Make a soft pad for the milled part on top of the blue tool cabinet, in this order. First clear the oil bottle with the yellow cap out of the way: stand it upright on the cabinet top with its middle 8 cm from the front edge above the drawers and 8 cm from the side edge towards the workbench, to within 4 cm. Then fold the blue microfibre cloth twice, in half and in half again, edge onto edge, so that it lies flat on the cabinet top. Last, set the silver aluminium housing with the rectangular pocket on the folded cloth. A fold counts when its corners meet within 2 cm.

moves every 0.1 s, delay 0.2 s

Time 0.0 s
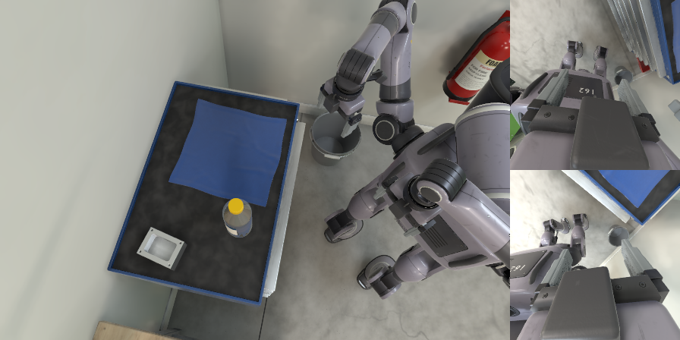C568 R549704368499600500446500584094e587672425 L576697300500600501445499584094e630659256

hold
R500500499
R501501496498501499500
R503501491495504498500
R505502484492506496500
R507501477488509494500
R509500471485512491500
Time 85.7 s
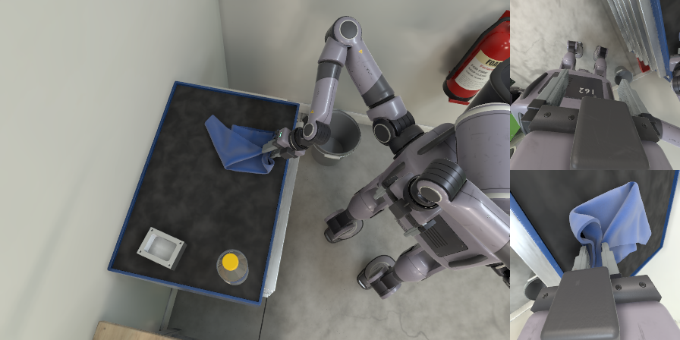C568 R507761370442581509422442523026e560695430 L576697301500600501445499584094e630659255

R507478499497500482500
R505474499497500480500
R504473499497500479500
R503475498497500480500
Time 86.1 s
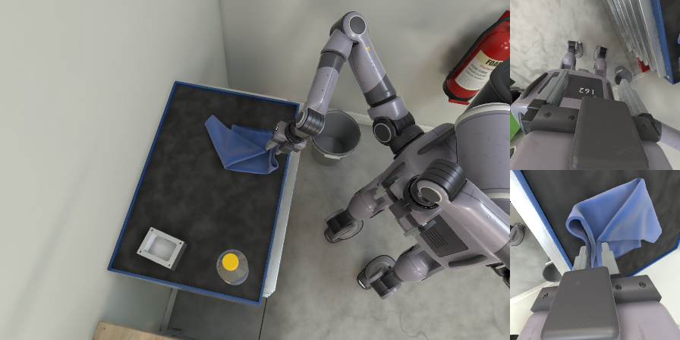C568 R510752370464593506410464525026e562691430 L576697301500600501445499584094e630659255

R503479498497500484500
R502488499498500491500
R501496500
hold
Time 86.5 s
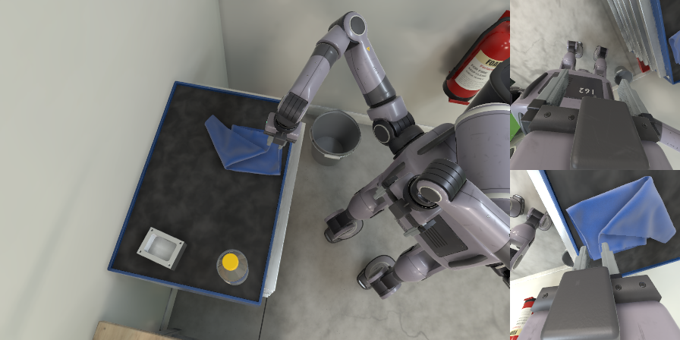C568 R511743369486599502404486526026e560689427 L576697300500600501445499584094e630659256

hold
R496501501500510500500
R493503502499520500500
R491504503499525500500
R491505503499527500500
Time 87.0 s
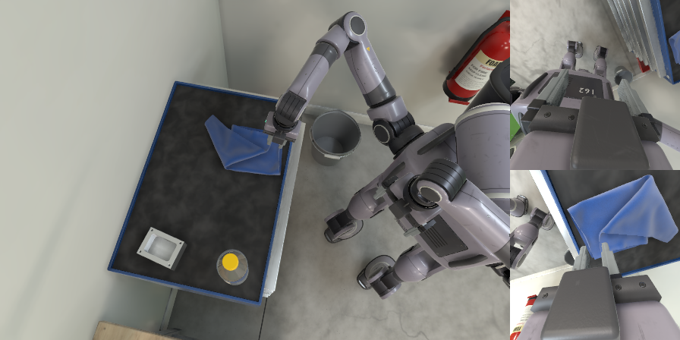C568 R510743370486599503407486534026e560687426 L576697301500600501445499584094e630659256

R491504503499528500500
R491504503499528500500
R491504503499527500500
R492505503499527500500e497490490
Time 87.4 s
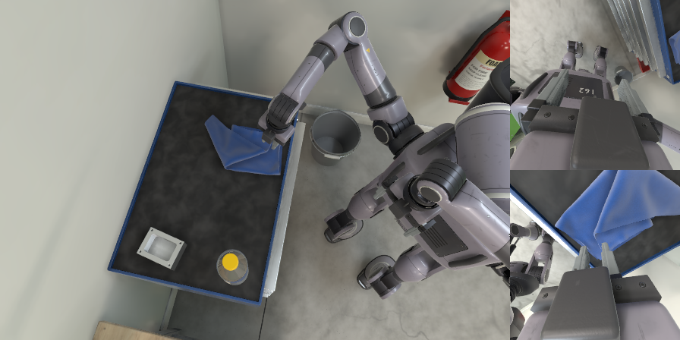C568 R506745371489599506428488568026e559684422 L576697300500600501445499584094e630659256

R491505503499528500500e497490490
R491504503499528500500e496493490
R491504502498527500500e496495491
R491504503499527500500
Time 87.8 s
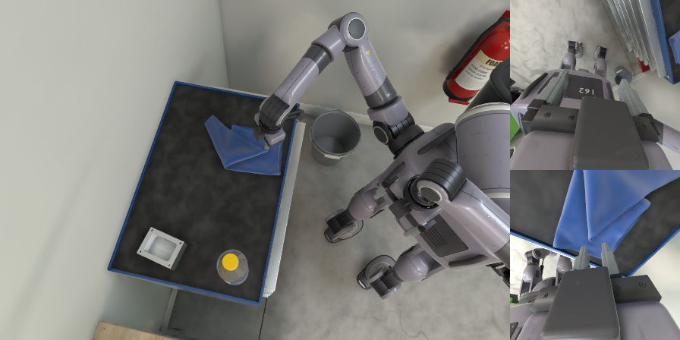C568 R503747372492599508460489591026e557680418 L576697300500600501445499584094e630659255

R491504503499527500500
R491505502499528501500
R491505502499528501500
R492504502499527500500
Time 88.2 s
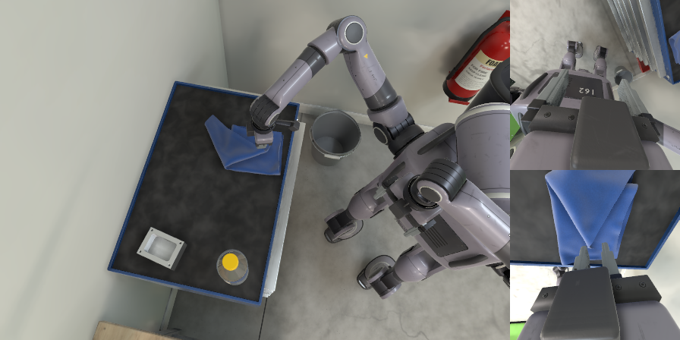C568 R499749373496600508499492600026e555678414 L576697300500600501445499584094e630659255

R491504502499527500500
R491504502499527500500
R492504502499523500500
R494503502499518500500
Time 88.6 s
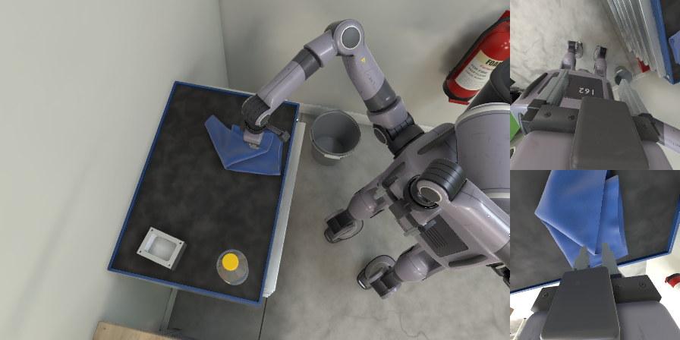C568 R495751374499600508539494592026e552677410 L576697300500600501445499584094e630659255

R497501501499511500500e499497495
hold
hold
hold
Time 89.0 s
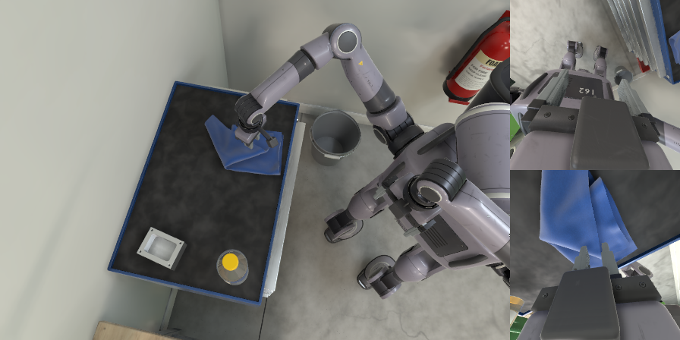C568 R493752375501600506558495581026e551677408 L576697301500600501445499584094e630659255

R501511501
R501521502
R501524503
R501520503
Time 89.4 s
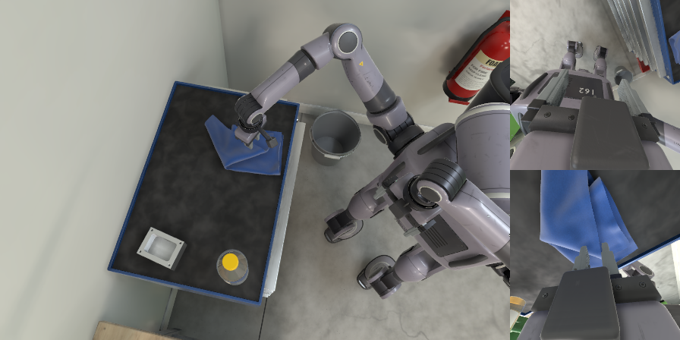C568 R493755375501600506558495581026e551678408 L576697300500600501445499584094e630659255

R501517501
R500513500
R500507500
hold
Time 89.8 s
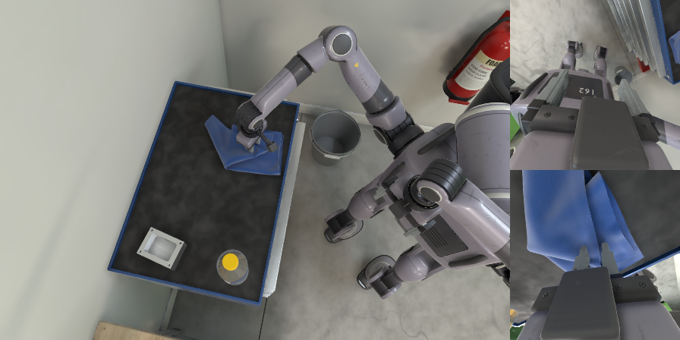C568 R493763376501600506558495581026e549680409 L576697300500600501445499584094e630659255

hold
R500503500
hold
R500504501
hold
R500504500
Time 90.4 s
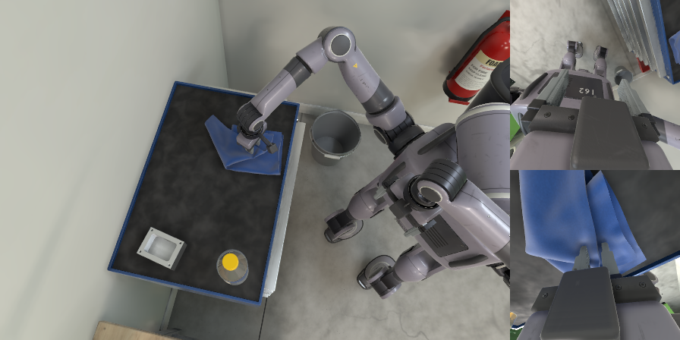C568 R493764376500600506558495581026e549681409 L576697300500600501445499584094e630659255

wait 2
R500504501500500500490
R500504501500500500490
R500504501501500499490
R500504500501500499500
hold
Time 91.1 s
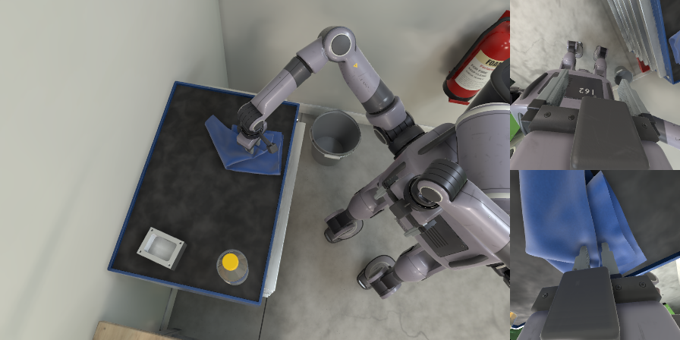C568 R493764376500600505558496581026e549681409 L576697300500600501445499584094e630659255

hold
hold
hold
R500504501500500499490
